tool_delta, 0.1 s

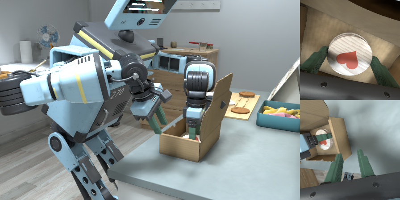R 33 313 842, 37 87 32, -43 47 -77, 30. L 164 416 994, 0 100 0, -33 0 -94, 90. Base. Camera 447, 0 27 96, 100 -1 0

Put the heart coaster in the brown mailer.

L500500500500500500514 B500500500
